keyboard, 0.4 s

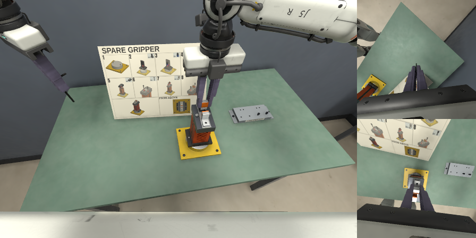R 78 339 306, 1 100 -1, 99 -1 13, 19. L -349 303 337, 0 100 0, -83 0 55, 4. Base. Head 0 54. Camera 1358, 0 81 58, 100 0 0

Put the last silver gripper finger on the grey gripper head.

R> f1 x19 L> x4
